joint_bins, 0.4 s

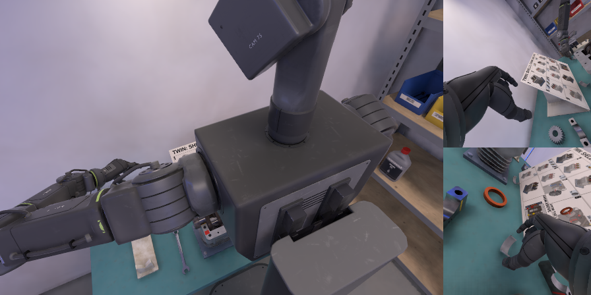R joints 23 53 -76 69 132 -25 -103, 355 -296 38, 0 0 -100, 42 91 0, 41, tips 13 3 104, 13 77 106, 5 36 63, -8 34 55, -18 33 50. L joints 50 75 -84 88 -10 44 65, 455 302 302, 21 -45 -87, -37 78 -50, 39, tips 12 -4 104, 13 -74 106, 5 -37 62, -8 -33 55, -18 -33 50. Torso joints 940. Base. Camera -169 200 976, 65 -25 -72, -40 -91 -4

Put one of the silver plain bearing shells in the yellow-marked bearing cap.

124 120 135 114 131 122 119 131 128 128 128 128 128 128 128 128 128 128 128 128 128 128 128 128 128 128 128 128 128 128 123 128 128 128 128 128 128 128 128 128 128 128 128 128 128 128 128 128 128 128
